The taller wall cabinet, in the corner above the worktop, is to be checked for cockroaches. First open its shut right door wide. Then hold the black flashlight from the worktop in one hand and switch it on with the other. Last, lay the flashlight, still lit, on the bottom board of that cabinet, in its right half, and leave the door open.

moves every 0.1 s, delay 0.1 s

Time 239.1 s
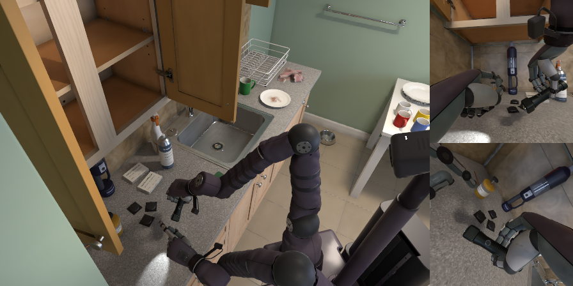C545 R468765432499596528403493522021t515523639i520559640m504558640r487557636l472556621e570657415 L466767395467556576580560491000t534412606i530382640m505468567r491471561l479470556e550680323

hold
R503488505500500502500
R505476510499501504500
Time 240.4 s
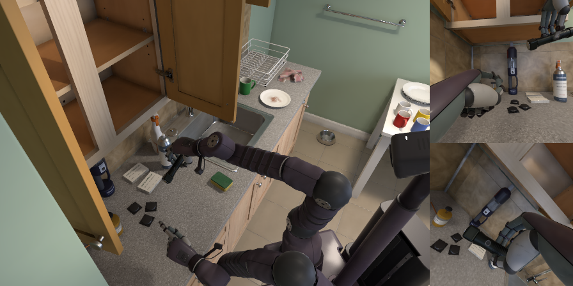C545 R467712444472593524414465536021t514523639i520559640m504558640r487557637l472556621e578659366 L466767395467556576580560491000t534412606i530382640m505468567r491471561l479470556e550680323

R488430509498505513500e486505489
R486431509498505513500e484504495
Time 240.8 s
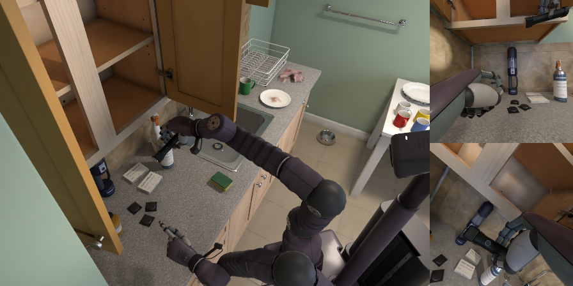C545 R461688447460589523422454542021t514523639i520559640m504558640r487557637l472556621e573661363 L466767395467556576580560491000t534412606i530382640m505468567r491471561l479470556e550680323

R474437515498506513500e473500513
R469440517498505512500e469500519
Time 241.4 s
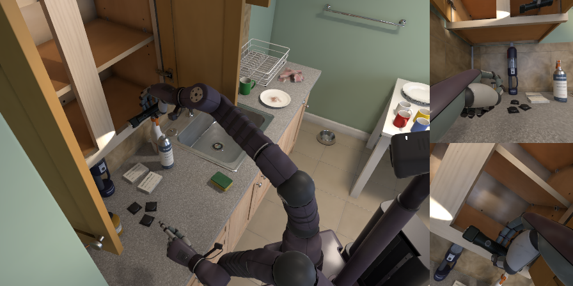C545 R441662458451584523431447549021t514523639i520558640m504558640r487557637l472556621e552662376 L466767395467556576580560491000t534412606i530382640m505468567r491471561l479470556e550680323

R455492527498500498500
R462500523498500498500
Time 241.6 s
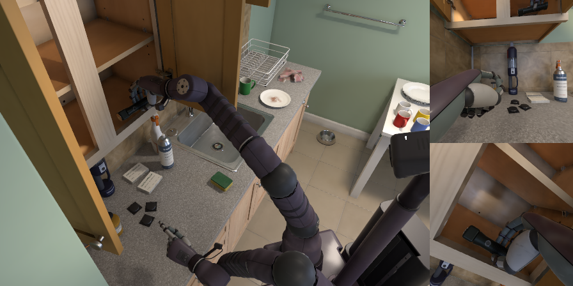C545 R432660463452585522431448550021t514523639i520558640m504558640r487557636l472556621e543665385 L466767395467556576580560491000t534412606i530382640m505468567r491471561l479470556e550680323

R471506518
R477510514499500499500
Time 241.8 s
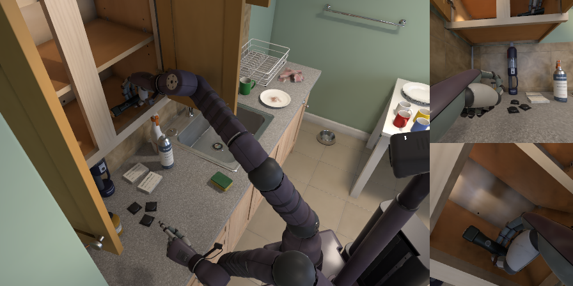C545 R427661467454586521430450551021t514523639i520558640m504558640r487557636l472556621e537668391 L466767395467556576580560491000t534412606i530382640m505468567r491471561l479470556e550680323

R484510510
R489510507
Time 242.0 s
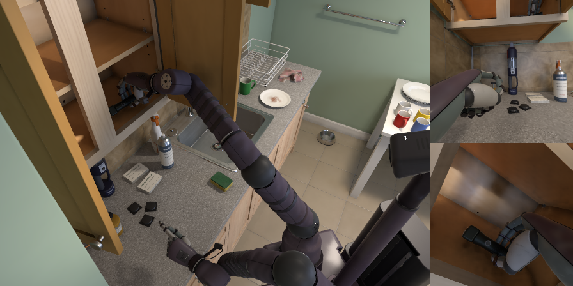C545 R423663469455587520429451551021t514522639i520558640m504558640r487557636l472556621e534670394 L466767395467556576580560491000t534412606i530382640m505468567r491471561l479470556e550680323

R494508504
R497505502
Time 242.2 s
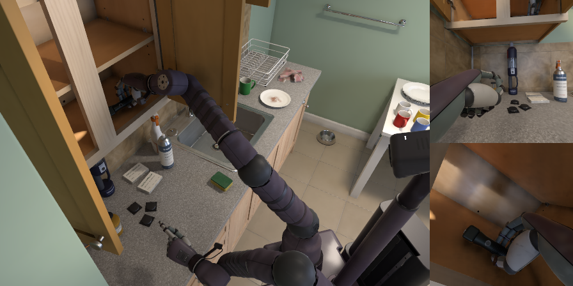C545 R422665470454587520429451551021t514523639i520558640m504558640r487557636l472556621e533671395 L466767395467556576580560491000t534412606i530382640m505468567r491471561l479470556e550680323

R499503500500500500500
hold
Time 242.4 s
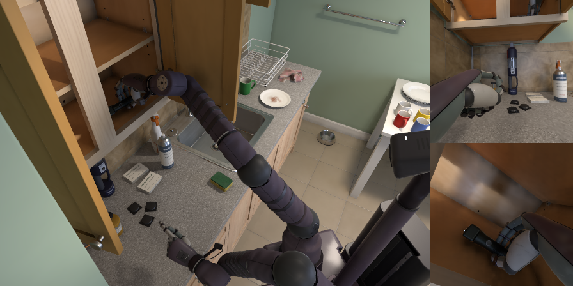C545 R421666470454587520430451551021t514523639i520558640m504558640r487557637l472556621e532671395 L466767395467556576580560491000t534412606i530382640m505468567r491471561l479470556e550680323

hold
hold
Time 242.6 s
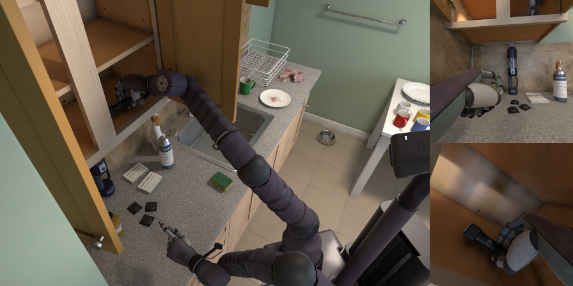C545 R421666470454587520430451551021t514523639i520558640m504558640r487557637l472556621e532671395 L466767395467556576580560491000t534412606i530382640m505468567r491471561l479470556e550680323

R500499500t500527492i500486494m500492496r501495498
R499499501501500501500t500509498i500495498m500497499r500498499
R497499502t500499500i500501500m500501500r500501500l500501500
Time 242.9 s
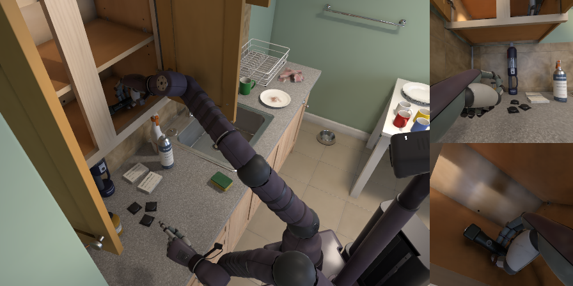C545 R421666471454587520430451551021t514522639i521558640m504558640r487557637l472556621e532671396 L466767395467556576580560491000t534412606i530382640m505468567r491471561l479470556e550680323

R496499503501500502500t500497499i499504500m500503500r500503500l500504500
R496499504t500496500i499505500m500505500r500505500l500506500
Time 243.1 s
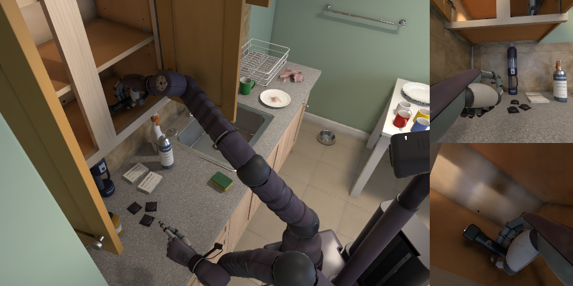C545 R420666471454586520430450551024t515520640i521559640m504559640r487558637l472557621e531672396 L466767395467556576580560491000t534412606i530382640m505468567r491471561l479470556e550680323

R496499503501500502500t500490500i500512501m500512500r500512499l500511500
R498498502i501508501m500510500r500511499l500510500
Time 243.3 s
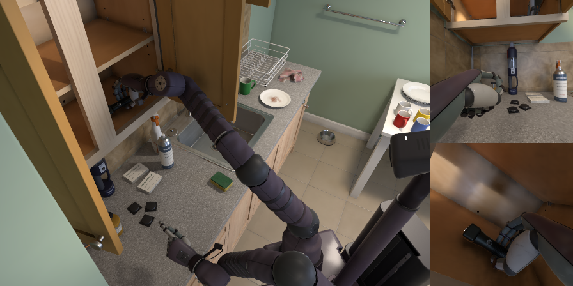C545 R419666472453586521430449551030t515518639i520563640m504562640r487562637l472561621e531672397 L466767395467556576580560491000t534412606i530382640m505468567r491471561l479470556e550680323

R498499501501500501500t500492500l500510500
R499496501501500501500t500493501i500501500l500506500
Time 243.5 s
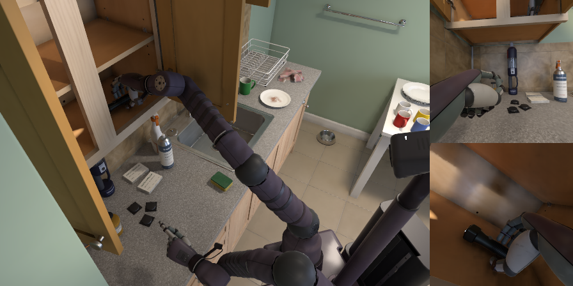C545 R418665472452585521431449551041t515514639i521570641m504570640r487570636l472569621e530672398 L466767395467556576580560491000t534412606i530382640m505468567r491471561l479470556e550680323

R502492499502500502500m500501500r500502500l500505500
R509482495502500504500t500501500i500499499m500500499
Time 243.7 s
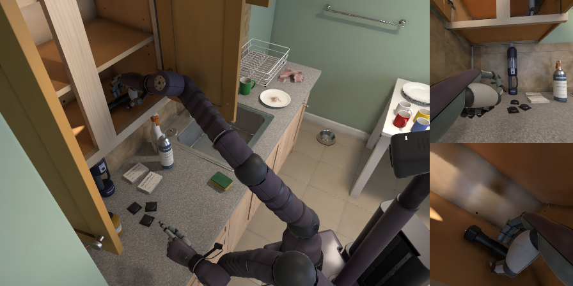C545 R418665473452585521431448550044t515512639i521570641m504571640r487571636l472573621e530673398 L466767395467556576580560491000t534412606i530382640m505468567r491471561l479470556e550680323

R518474489503500505500t501506499i500497499m500499499
R532474479503500505500t500505500i500499500m500499500e525483468
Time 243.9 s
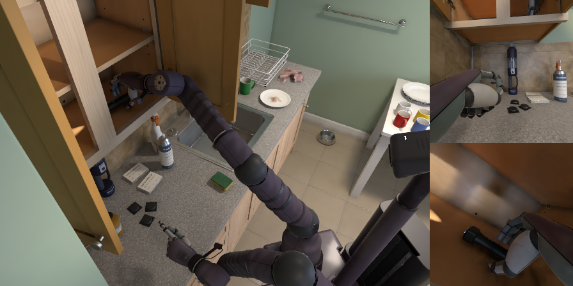C545 R419662472450584523432446550044t515512639i521570640m504571640r487573636l472575621e533671396 L466767395467556576580560491000t534412606i530382640m505468567r491471561l479470556e550680323

R544481471t500498501i500504501m500503501r500502500l500502500e534480454
R552489466501500502500t500493501i500507501m500505501r500503500l500503500e541481447
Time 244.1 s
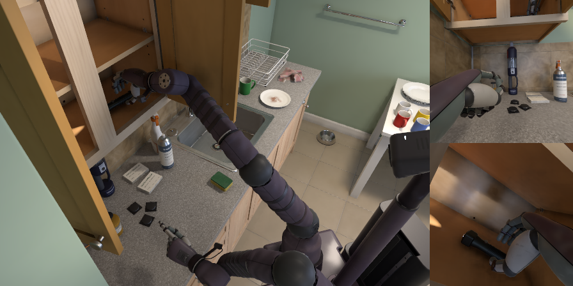C545 R424658469447582524434443549040t515515639i521569640m504570640r487573636l472575621e538667389 L466767395467556576580560491000t534412606i530382640m505468567r491471561l479470556e550679323

R556495464t500493500i500506500m500505500r500504500l500504500e545484448
R557499464i500504500m500504500r500503500l500503500e545490450
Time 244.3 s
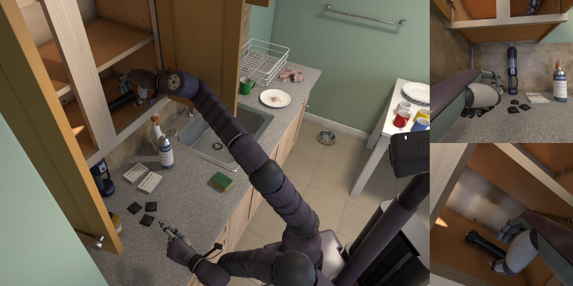C545 R432656463446581524434442548049t515510640i521574641m504574640r487575636l472578621e546664379 L466767394467556576580560491000t534412606i530382640m505468567r491471561l479470556e550679323

R556501464t500496500i500504500m500504500r500504500l500504500e543495452
R556502464t500497500e540500453
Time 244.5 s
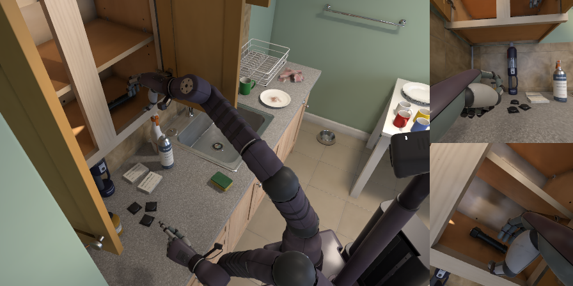C545 R442656457446580525435441548054t515508640i521576641m504577640r487577636l472580621e554663371 L466767395467556576580560491000t534412606i530382640m505468567r491471561l479470556e550680323

R554502465t500497500i500502500m500502500e537504456
R545502471i500501500e530506464
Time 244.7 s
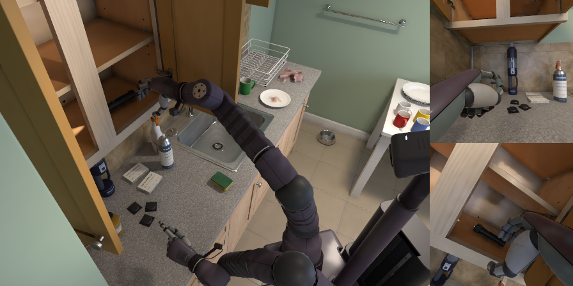C545 R451657451446580525435441548058t515505640i521579641m504579640r487579636l472582621e561663363 L466767395467556576580560491000t534412606i530382640m505468567r491471561l479470556e550680323

R533501478e521506474
R519500487
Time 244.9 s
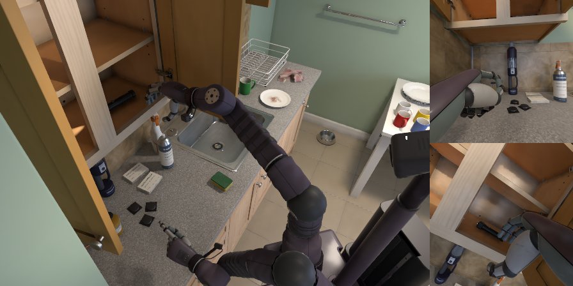C545 R458657446446580525435441548060t515504640i521579641m504579640r487580636l472582621e565664358 L466767395467556576580560491000t534412606i530382640m505468567r491471561l479470556e550680323

hold
R504499498
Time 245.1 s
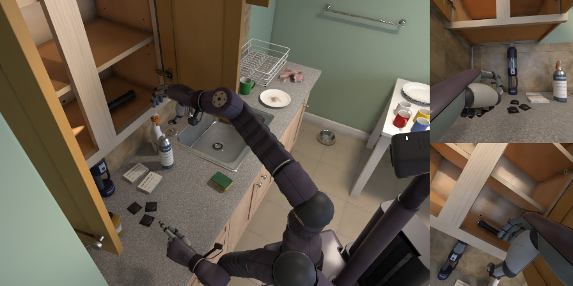C545 R461657444446581525435442548060t515504640i521579641m504579640r487580636l472582621e566664356 L466767395467556576580560491000t534412606i530382640m505468567r491471561l479470556e550680323

R503499499
hold
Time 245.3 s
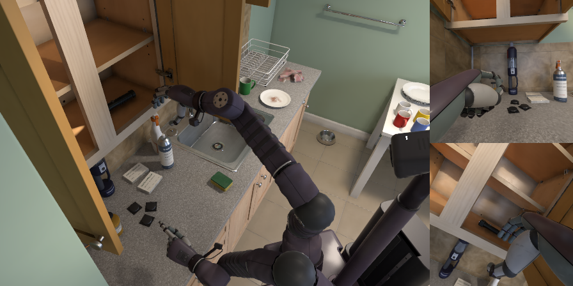C545 R461657444447581524434442548060t515504640i521579641m504579640r487580636l472582621e566664356 L466767395467556576580560491000t534412606i530382640m505468567r491471561l479470556e550680323

hold
hold
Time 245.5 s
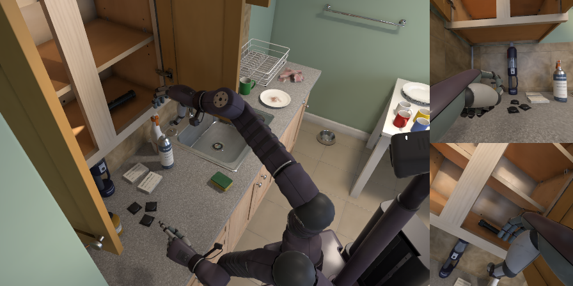C545 R461657444447581524434442548060t515504640i521579641m504579640r487580636l472582621e566664356 L466767395467556576580560491000t534412606i530382640m505468567r491471561l479470556e550680323

hold
hold
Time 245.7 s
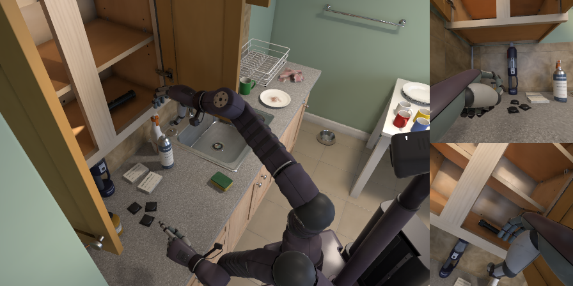C545 R461657444447581524434442548060t515504640i521579641m504579640r487580636l472582621e566664356 L466767395467556576580560491000t534412606i530382640m505468567r491471561l479470556e550680323

hold
hold
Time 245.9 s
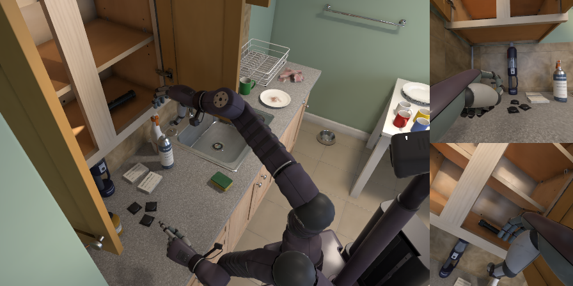C545 R461657444447581524434442548060t515504640i521579641m504579640r487580636l472582621e566665356 L466767395467556576580560491000t534412606i530382640m505468567r491471561l479470556e550680323

hold
hold
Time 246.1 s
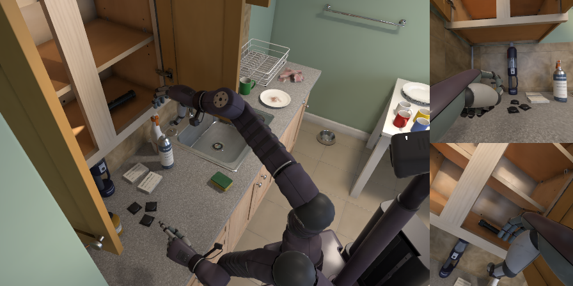C545 R461657444447581524434442548060t515504640i521579641m504579640r487580636l472582621e566665356 L466767395467556576580560491000t534412606i530382640m505468567r491471561l479470556e550680323

done
